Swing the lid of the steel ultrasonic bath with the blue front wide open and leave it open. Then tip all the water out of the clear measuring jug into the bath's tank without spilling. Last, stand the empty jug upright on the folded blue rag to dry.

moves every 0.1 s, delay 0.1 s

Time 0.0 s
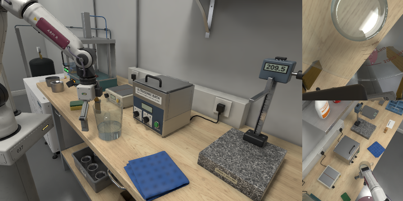C524 R439601417500600500495500400144

hold
R500496500500500498500
R500489501500500496489
R500476501500500490500
R499461501499500485490
R499446502499500479500
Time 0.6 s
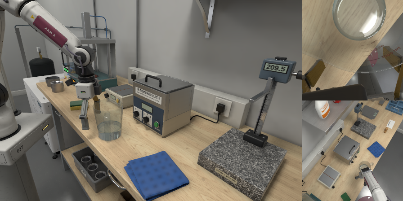C524 R439598417504600500495500400133

R499435502499500475500
R502431502501503474487
R506433501504506477500
R516441501509511483484
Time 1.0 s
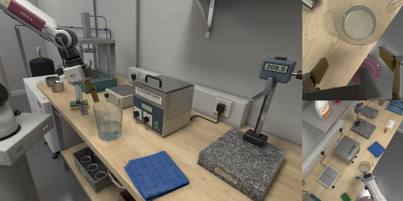C524 R439580418528596498494500400111

R527450499514515491500
R539458499520518497481
R548464499525520502500
R555470500529520503485
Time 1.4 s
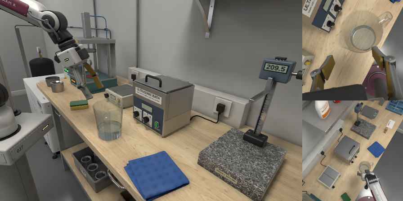C524 R446562418542591505481514403081

R560474502531519503500
R564479502533517501491
R568484501534517499500
R568488498533516498492
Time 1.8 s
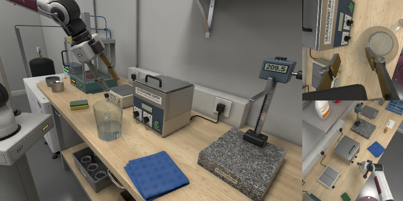C524 R463554418542587525460542419057

R564491495530515497500
R554492493525512496500
R541494493518509496500
R527496494512506497500
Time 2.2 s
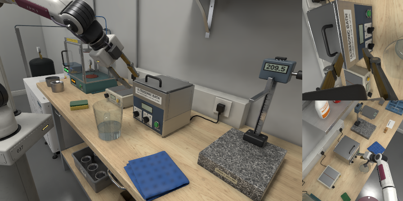C524 R484550416550575544450566444049

hold
hold
R502500499501501499500
hold
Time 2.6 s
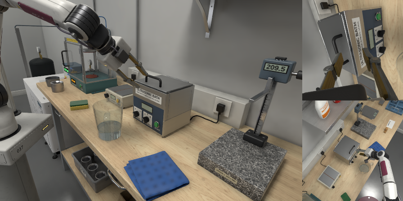C524 R490549415554569549449573454049

R500500500
hold
R502502505499500501500
R505508512497500504500
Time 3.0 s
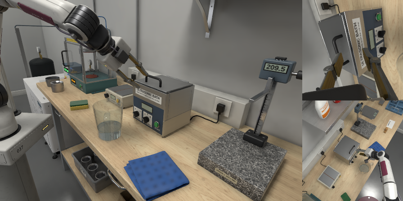C524 R490549414554568549449573454049

R509515518495500505500
R514522521
R516523520497500502503
R514521516499500501500
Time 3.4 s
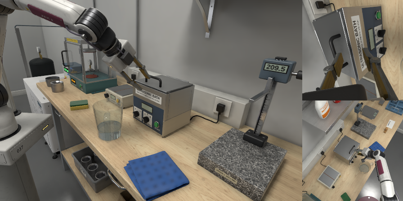C524 R493554420551573546446569451049

R510515511
hold
R503504503500500500496
hold
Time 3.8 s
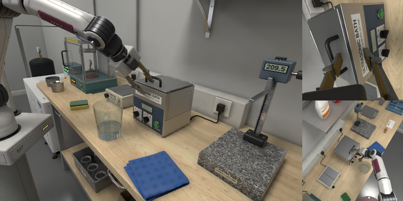C524 R497558423551573546446568451052

hold
R500500500500500500506
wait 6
R502497501
R503493503
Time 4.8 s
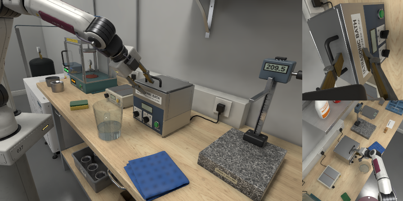C524 R497559423550573546446568451048

R505485505
R508477507501500499500
R512468511504500495500
R517461516507500492487
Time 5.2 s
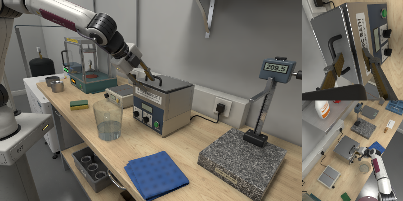C524 R498555424550573546446568451047

R522459521510500489500
R525459524512500488500
R525459524511500488500
R523459522510500490500
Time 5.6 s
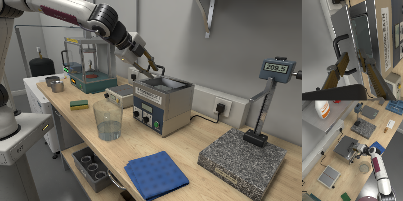C524 R504543430557564552453577457033

R520457519507500492500
R517456516505500495506
R518456517504500495500
R521459520504500495500
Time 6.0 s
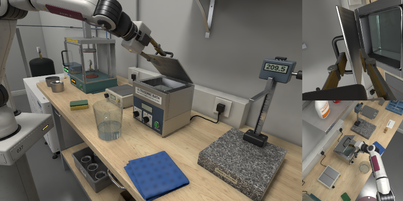C524 R511530436563554556460584464034

R526465524505500495500
R529470528505500495500
R532476531504500496500
R534481533504500496500
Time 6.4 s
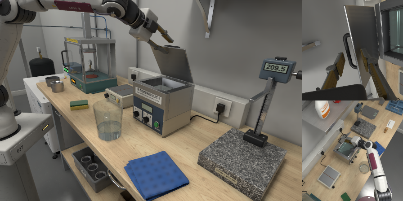C524 R519518442565548559464587468041

R535488533503500496500
R534493532504500496500
R529497528503500496500
R523499522503500497500
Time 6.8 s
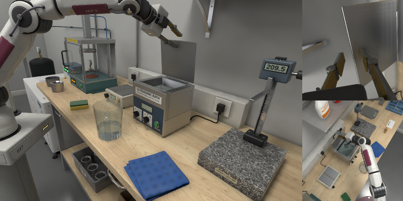C524 R529513452566544560467590470041

R515499514
hold
hold
hold
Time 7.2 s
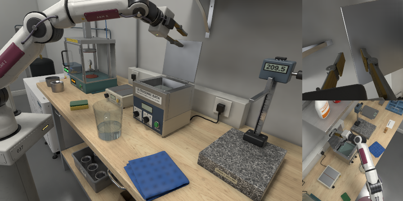C524 R535513458567541561469591472041

hold
hold
R497499497
R493498495500500499506
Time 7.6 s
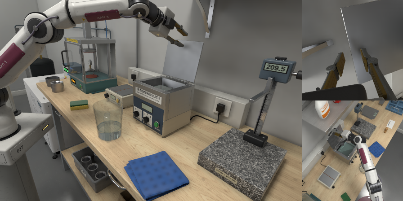C524 R536513458567541561470591473041

R487496495499500496500
R481494497498501493518
R477496502495502490500
R473499506492503487532
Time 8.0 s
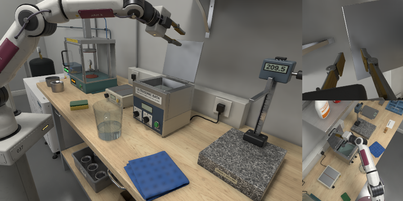C524 R532512457570538561474592472041

R470507507489505486500
R466514505486506486515
R461523500483508488500
R456531494480509490500
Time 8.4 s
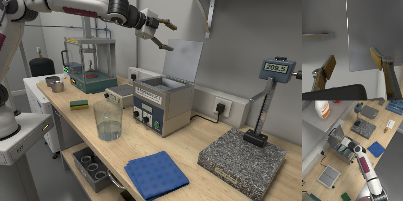C524 R523513459578534553486591462086

R450539487477510493511
R446545481475510496500
R443549475474509498509
R441550471474508501500
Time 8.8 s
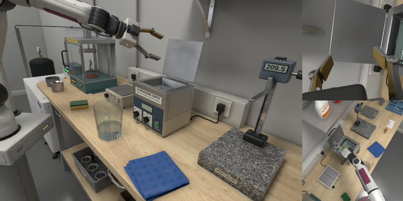C524 R507525456586538536488581442101

R442549470475507502507
R446547470477506503500
R449545470479505504507
R448545468479504506500
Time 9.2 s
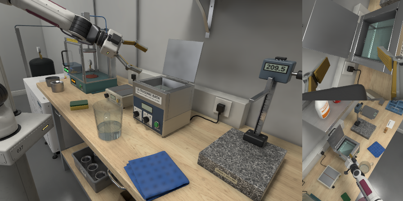C524 R489538447587546518482563425118

R445546466479504507507
R442547464478504508500
R440546463478503509506
R441544462478503509500
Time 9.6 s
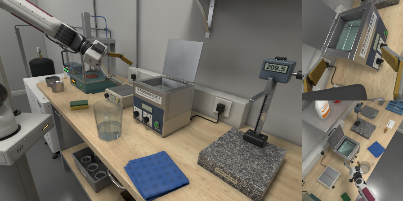C524 R472552437584554503475544413132

R441541461478502510506
R441540461479502510500
R444538462480502511503
R454537464482501510500
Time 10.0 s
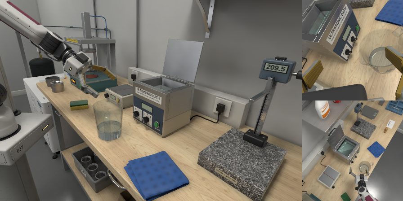C524 R453564425578561488470520407143

R468535469485501508500
R485532476489501506500
R498528482493501504500
R506523489
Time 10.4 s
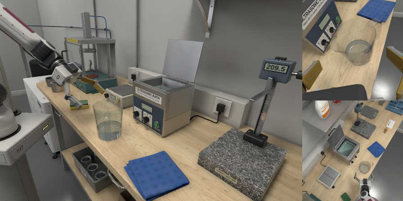C524 R442575416573565477468502405144

R508516493
R506510497500500501500
hold
hold
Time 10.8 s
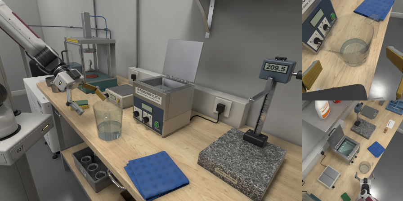C524 R444580414572566476468500405144

hold
R501500500
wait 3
R506505498
R512511496
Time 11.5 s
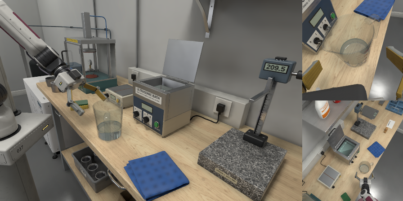C524 R445580414571566476468500405144

R522521493
R530528491
R533531491
R531529491
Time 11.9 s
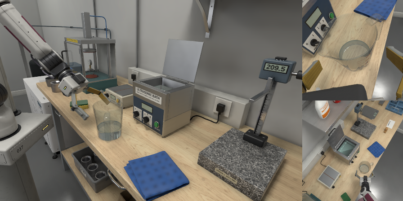C524 R450586412571566476468500405144

R524522493
R517516495
R510509497
hold
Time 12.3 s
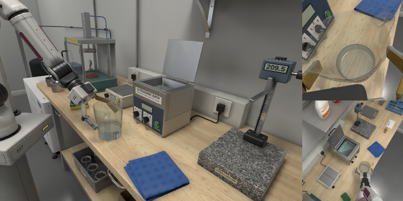C524 R459593409571566476468500405144

hold
R500501500500500500460
R500500500500500500460
R500500500500500500460
hold
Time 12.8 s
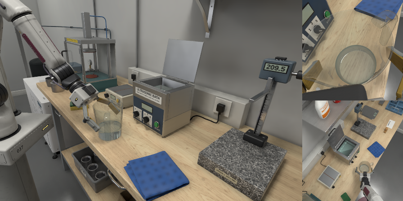C524 R460595409571566476468500405144

hold
R500500500500500500460
R500500500500500500476
hold
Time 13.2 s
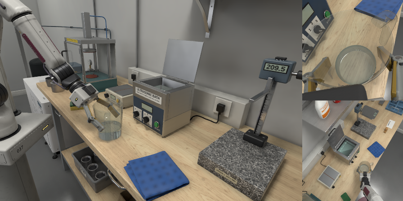C524 R460595409571566476468500405113

hold
hold
hold
hold
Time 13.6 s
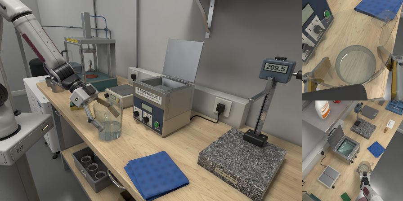C524 R460595409571566476468500405113

R500496500
R500492499
R501484499499501500500
R502477499498501499500
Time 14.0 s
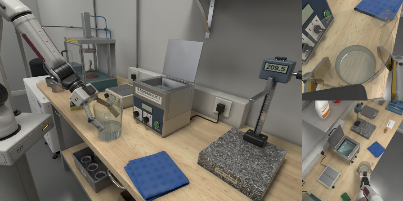C524 R460594409571566476468500405113

R504471499496502499500
R506467500494503499500
R510464499492505499500
R514461499491506499500
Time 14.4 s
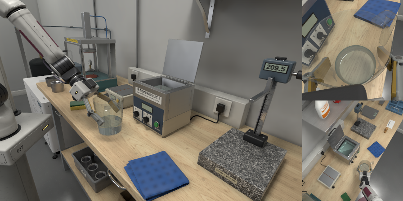C524 R461587408571565472466497406113

R518457498490507500500
R522453498490507500500
R527448499490507501500
R531445499489507501500
